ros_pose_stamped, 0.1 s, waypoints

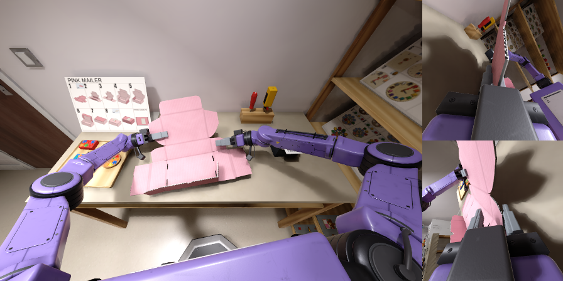R 550 -132 84, 33 86 -40, 61 -52 -60, 45. L 630 128 104, 3 -100 8, -70 3 72, 7. Base. Camera 126 -13 618, 63 -11 -77, -17 -99 0
right_pose: {position: {x: 0.5503, y: -0.1323, z: 0.0840}, orientation: {x: -0.811, y: -0.204, z: -0.316, w: 0.448}}
right_gripper: {position: 0.0450}
left_pose: {position: {x: 0.6297, y: 0.1276, z: 0.1037}, orientation: {x: 0.633, y: -0.246, z: 0.286, w: 0.676}}
left_gripper: {position: 0.0066}
base: {forward: 0.0000, left: 0.0000, turn_left: 0.000}

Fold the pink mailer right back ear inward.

right_pose: {position: {x: 0.5502, y: -0.1320, z: 0.0838}, orientation: {x: -0.811, y: -0.204, z: -0.315, w: 0.449}}
right_gripper: {position: 0.0448}
left_pose: {position: {x: 0.6308, y: 0.1276, z: 0.1034}, orientation: {x: 0.635, y: -0.244, z: 0.290, w: 0.674}}
left_gripper: {position: 0.0005}
base: {forward: 0.0002, left: 0.0000, turn_left: -0.001}
